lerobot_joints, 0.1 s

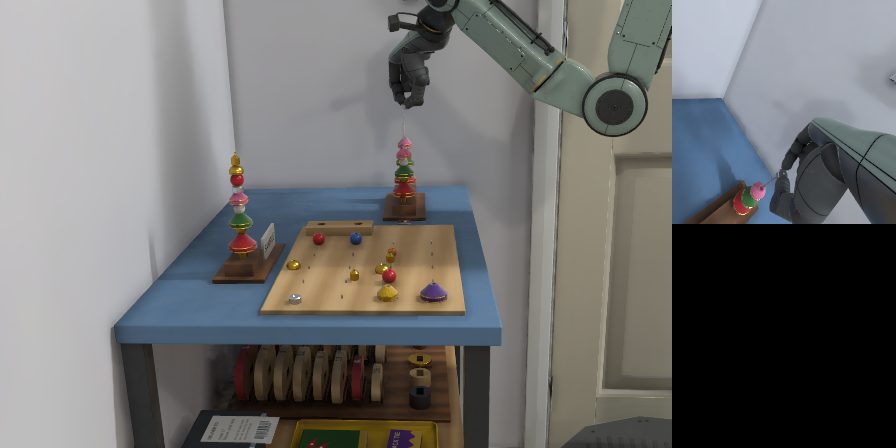R joints 4 8 124 -32 -101 37, 548 -131 951, 4 -6 -100, 56 -82 7, 4, tips 22 38 129, 24 69 131, 8 53 81, -13 50 72. Torso joints 655. Base. Camera 276 1308 1155, 27 -92 -29, -96 -27 -4
{"j1.pos": 4.2, "j2.pos": 8.0, "j3.pos": 123.9, "j4.pos": -31.5, "j5.pos": -101.3, "j6.pos": 36.5, "grip.pos": 3, "thumb_x.pos": 22.5, "thumb_y.pos": 38.3, "thumb_z.pos": 129.0, "index_x.pos": 24.4, "index_y.pos": 69.0, "index_z.pos": 130.6, "middle_x.pos": 7.9, "middle_y.pos": 52.9, "middle_z.pos": 81.2, "ring_x.pos": -13.3, "ring_y.pos": 49.9, "ring_z.pos": 71.8, "t1.pos": 654.8, "forward.pos": 0.0, "left.pos": 0.0, "turn_left.pos": 0.0}

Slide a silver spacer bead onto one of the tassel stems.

{"j1.pos": 3.9, "j2.pos": 8.0, "j3.pos": 123.4, "j4.pos": -31.6, "j5.pos": -100.9, "j6.pos": 37.0, "grip.pos": 0, "thumb_x.pos": 22.9, "thumb_y.pos": 40.4, "thumb_z.pos": 127.8, "index_x.pos": 25.0, "index_y.pos": 66.4, "index_z.pos": 129.1, "middle_x.pos": 7.9, "middle_y.pos": 53.0, "middle_z.pos": 81.4, "ring_x.pos": -13.3, "ring_y.pos": 50.2, "ring_z.pos": 71.3, "t1.pos": 654.8, "forward.pos": 0.1, "left.pos": 0.0, "turn_left.pos": 0.0}
